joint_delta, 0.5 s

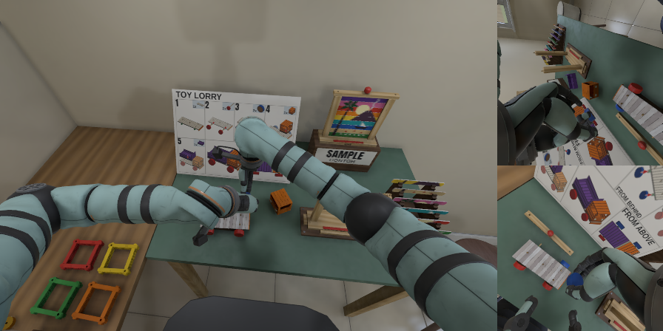R joints 58 3 -47 63 84 -119 99, 436 56 136, -61 5 -79, 79 -4 -61, 23, tips 13 21 104, 18 56 106, 4 57 105. L joints 46 42 -69 126 45 -84 20, 389 64 168, 58 28 -77, -17 96 22, 30, tips 12 -9 105, 12 -68 105, 6 -36 62. Torso joints 359. Base. Head 6 49. Camera 86 8 685, 63 6 -77, 10 -100 0

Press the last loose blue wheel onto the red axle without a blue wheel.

R501499500497501500498485t501515496i500491497m500495499 L491419468456399427531501t500500500i500500500m500500500 E501500
